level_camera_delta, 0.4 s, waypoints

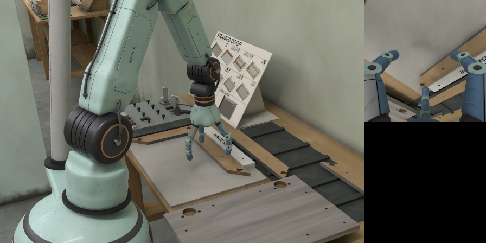R 40 639 1206, 0 100 0, 76 0 65, 116, tips 0 -67 147, 57 33 147, -57 33 147. Base. Camera 699, -2 41 91, 100 5 0

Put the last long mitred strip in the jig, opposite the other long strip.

R508484511500470500475t500511500i490494500m514492500 B500500500
